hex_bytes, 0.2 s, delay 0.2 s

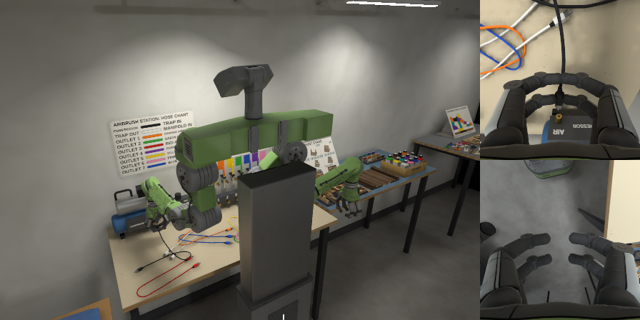R 496 788 1169, 0 100 0, -34 0 94, 25, tips 18 -20 131, 18 21 131, -18 20 131, -18 -21 131. L -445 893 1220, 1 100 -2, -87 0 -48, 0, tips 19 6 130, 18 -4 130, -18 -12 129, -18 12 130. Base. Camera 982, -1 39 92, 100 3 0

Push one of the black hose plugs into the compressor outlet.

800800800800800800CD180080080080080080080080080080080080073480187A800800800FFF800800800800800800800800800800800800800800800
